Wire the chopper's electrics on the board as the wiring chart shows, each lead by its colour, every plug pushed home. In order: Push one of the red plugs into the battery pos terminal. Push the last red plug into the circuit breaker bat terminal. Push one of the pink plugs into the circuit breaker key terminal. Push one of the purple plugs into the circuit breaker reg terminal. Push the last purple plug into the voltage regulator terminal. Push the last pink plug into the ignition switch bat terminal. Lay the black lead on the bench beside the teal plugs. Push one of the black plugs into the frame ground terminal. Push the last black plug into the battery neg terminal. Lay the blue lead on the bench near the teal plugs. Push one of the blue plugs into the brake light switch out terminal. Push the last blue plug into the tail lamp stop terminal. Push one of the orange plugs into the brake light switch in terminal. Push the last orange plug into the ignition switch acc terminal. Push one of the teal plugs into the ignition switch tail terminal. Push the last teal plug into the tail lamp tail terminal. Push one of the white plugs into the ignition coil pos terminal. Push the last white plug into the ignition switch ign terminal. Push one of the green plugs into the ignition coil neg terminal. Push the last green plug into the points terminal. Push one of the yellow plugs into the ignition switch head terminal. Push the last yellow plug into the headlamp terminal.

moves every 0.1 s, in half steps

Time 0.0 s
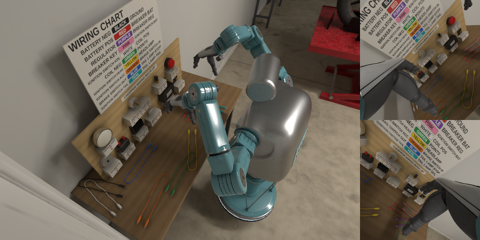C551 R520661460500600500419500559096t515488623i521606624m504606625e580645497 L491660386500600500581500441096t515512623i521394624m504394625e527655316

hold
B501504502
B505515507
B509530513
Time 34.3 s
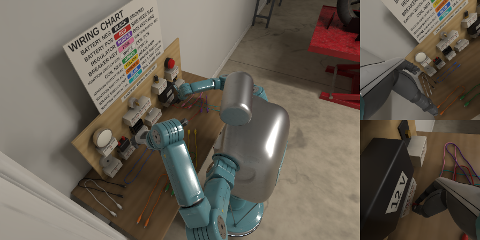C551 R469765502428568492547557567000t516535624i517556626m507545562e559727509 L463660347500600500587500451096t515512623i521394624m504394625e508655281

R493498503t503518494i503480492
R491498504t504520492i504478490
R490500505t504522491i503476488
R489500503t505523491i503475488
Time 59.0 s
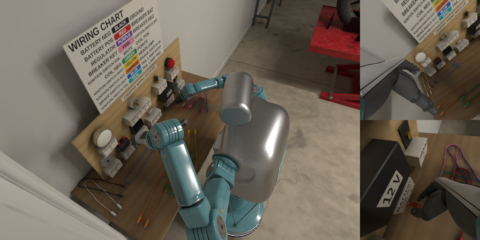C551 R472764500427567488540557572012t515528624i515566625m506544574e563727511 L463660347500600500587500451096t515512623i521394624m504394625e508655281

hold
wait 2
R501504498
R502510497
R502512497
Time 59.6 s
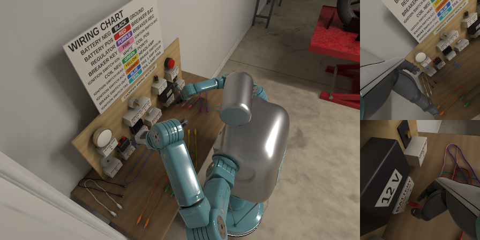C551 R472765500427567488540557572013t515527624i515567625m506544574e564728511 L463660347500600500587500451096t515512623i521394624m504394625e508655281

R500510496
R501510494
R500508496
R501504498
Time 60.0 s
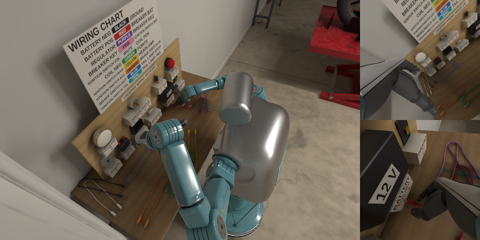C551 R472767499427567488540557572013t515527624i515567625m506544574e564729510 L463660347500600500587500451096t515512623i521394624m504394625e508655281

hold
hold
hold
R499502502501500506500
R499502502504500509500
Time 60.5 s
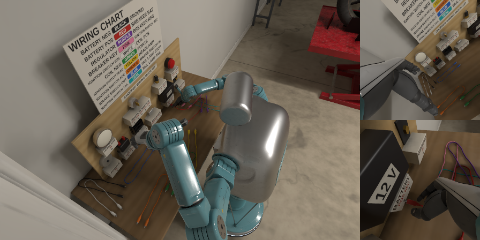C551 R472767499426566489540557572013t515527624i515567625m506544574e564729511 L463660347500600500587500451096t515512623i521394624m504394625e508655281

R497504501507498511500
R497504501509498515500
R498506503511498521500
R500506504512498522500
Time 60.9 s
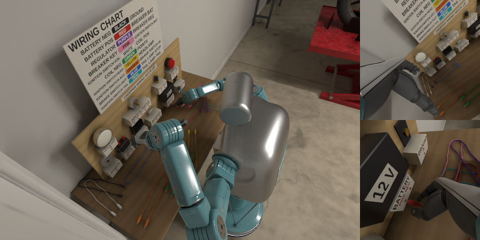C551 R471767500419558491532556576013t515527624i515567625m506544574e568731511 L463660347500600500587500451096t515512623i521394624m504394625e508655281

R498506503514498523500
R496504502512498522500
R499504502510500518500e514498504
R497502501506500513500e503478511
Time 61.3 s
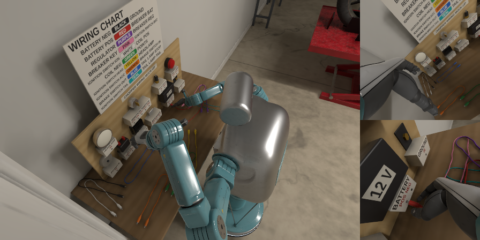C551 R471768500412547495524554581013t515527624i515567625m506544574e572732511 L463660347500600500587500451096t515512623i521394624m504394625e508655281

R493500493505498510500e482442522
R494502494504498509500e466408528
R493506484502496508500e445390520
R495508485501496506500e431380504
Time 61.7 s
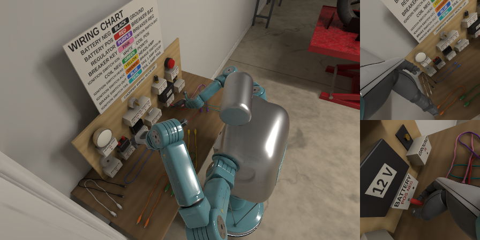C551 R469768498408538494517553583013t515527624i515567625m506544574e565716515 L463660347500600500587500451096t515512623i521394624m504394625e508655281

R505502510503502502500e434376492
R511498528504504500500e462412493
R509500520
hold
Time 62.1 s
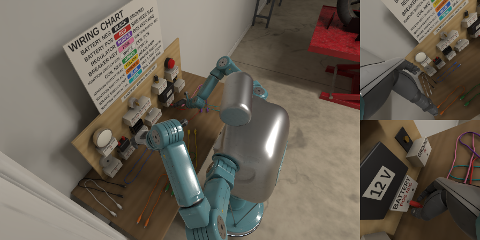C551 R470768501407537496517552584013t515527624i515567625m506544574e556699514 L463660347500600500587500451096t515512623i521394624m504394625e508655282

hold
Rt500502500i500497500
Rt500505500i500495500
R500500500i500495500
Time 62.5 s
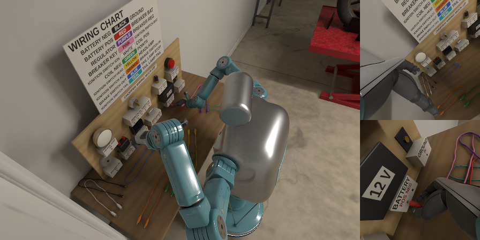C551 R470768501407537496517551584010t515529624i515564626m506544574e556699514 L463660347500600500587500451096t515512623i521394624m504394625e508655282

Rt500504500i501494500
Rt500503500i501494500
Rt500503500i501494500
Rt499504500
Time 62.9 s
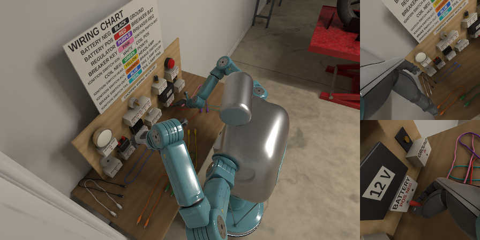C551 R470768501407537496517551584003t515533624i516558626m506544574e556699514 L463660347500600500587500451096t515512623i521394624m504394625e508655282

Rt500503499i500495498
Rt501508497i501491496m500500497
Rt501512496i502487495
Rm500500497
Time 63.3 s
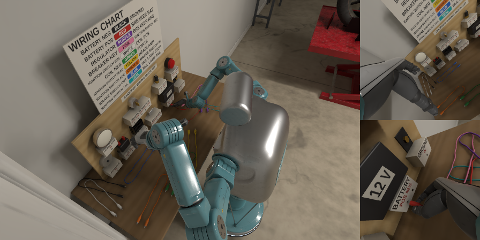C551 R470768501407537496517551584001t515534624i516556625m506544572e556699514 L463660347500600500587500451096t515512623i521394624m504394625e508655282

Rt501512496m500500497
Rm500500497
Rm500500497
hold
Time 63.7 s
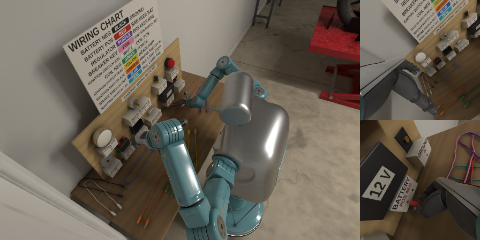C551 R470768501407537496517551584001t515534624i516557625m506544569e556699514 L463660347500600500587500451096t515512623i521394624m504394625e508655282

Rm500500497
hold
hold
R501500498499502497500m500500497
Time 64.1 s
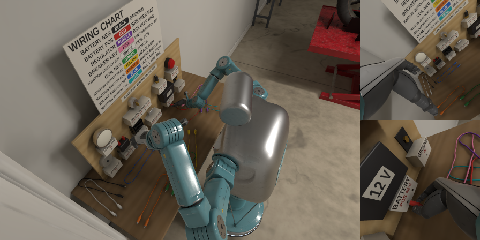C551 R470768501407537496517551584001t515535624i516557625m506544566e556699514 L463660347500600500587500451096t515512623i521394624m504394625e508655282

R502498497496504495500e502500501
R505496496494504491500
R506496494491504488500m500501498e506496501
R505496496491504485500
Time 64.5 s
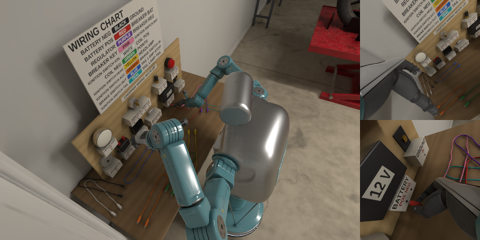C551 R471768500410544497524554581001t515535624i516557625m507545563e557698514 L463660347500600500587500451096t515512623i521394624m504394625e508654281

R504496498491506485500
R500494496491506485500
R500494496489506484500
R499494497491506485500
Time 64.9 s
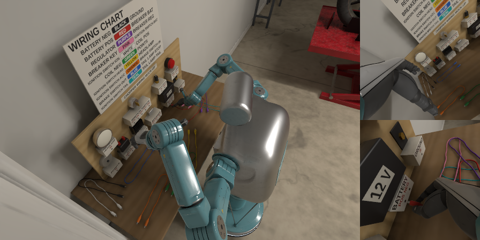C551 R472767499416554497534557575001t515535624i516557625m507545562e556695514 L463660347500600500587500451096t515512623i521394624m504394625e508654281

R498494499491506488500
R498494499494504491500
R500494500495502492500
hold
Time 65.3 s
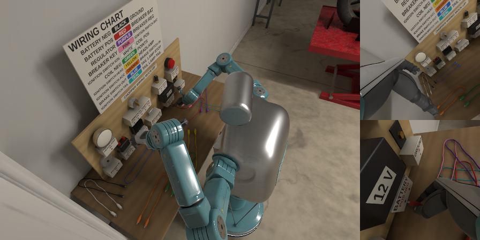C551 R472766499419559497539557572001t515535624i516557625m507545562e554692513 L463660347500600500587500451096t515512623i521394624m504394625e508654281

hold
hold
R499500502
R497498501
R497498501
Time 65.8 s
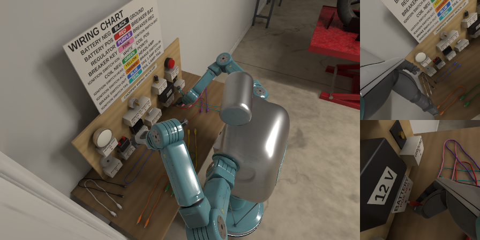C551 R472766499419559497539557572001t515535624i516557625m507545562e554692513 L463660347500600500587500451096t515512623i521394624m504394625e508654281

R498500503
R498500503
hold
R497500501
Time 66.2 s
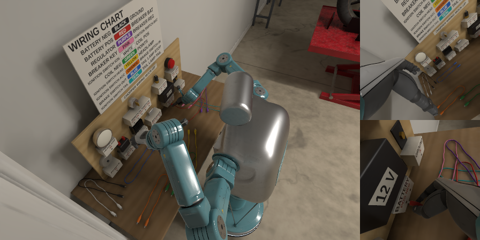C551 R471766500419559497539557572001t515535624i516557625m507545562e554692513 L463660347500600500587500451096t515512623i521394624m504394625e508654281

hold
R497500501
R496500502
R495500504
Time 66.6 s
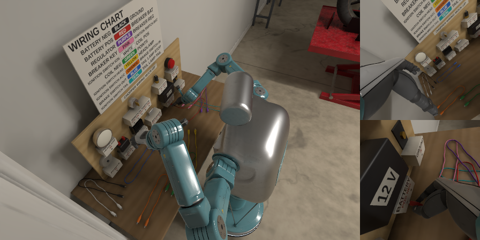C551 R470766500419559497539557572001t515535624i516557625m507545562e554692513 L463660347500600500587500451096t515512623i521394624m504394625e508654281

hold
R496500502
R493500503
R493500503
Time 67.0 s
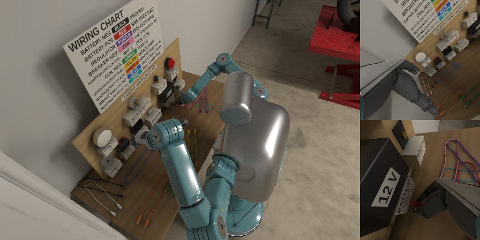C551 R470766500420559497539557572001t514535623i516557625m507545562e554692513 L463660347500600500587500451096t515512623i521394624m504394625e508654281

R494500501
R493498503
R491498504t503511497i502487495
R500500500500500500500
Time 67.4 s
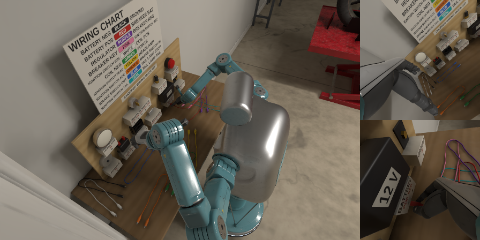C551 R470766501420560497540557572001t514535623i516557625m507545562e553692512 L463660347500600500587500451096t515512623i521394624m504394625e508654281

R501498498
hold
hold
hold
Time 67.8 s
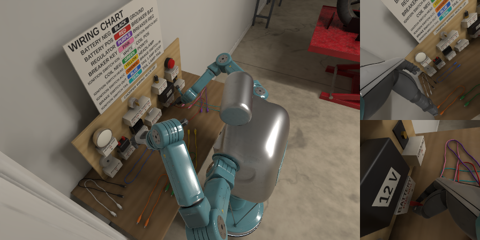C551 R470766500420560497540557572001t515535624i516556625m507545562e554692513 L463660347500600500587500451096t515512623i521394624m504394625e508654281

hold
R497500501
R494500501
R493500503
R491498504
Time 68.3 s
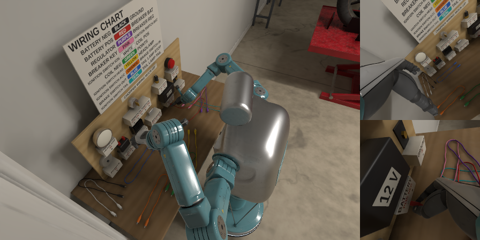C551 R470766500420560497540557572001t514535624i516556625m507545562e553692512 L463660347500600500587500451096t515512623i521394624m504394625e508654281

R490498505t504511497
R487498506
R500500500500500500500
hold
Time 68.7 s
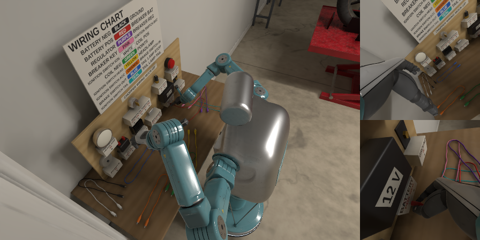C551 R469766501420560497540557572001t515535624i516556625m507545562e553692512 L463660347500600500587500451096t515512623i521394624m504394625e508654281

hold
hold
Rt502512496i502489496
hold
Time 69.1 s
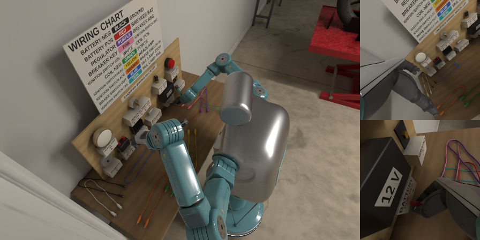C551 R469766501420560497540557572001t516535624i516556625m507545562e553693512 L463660347500600500587500451096t515512623i521394624m504394625e508654281

Rt502510497i502491497
R503500499t501504499i501496499
R505500496t500499500i499500500
R508498495t500499500i499501500
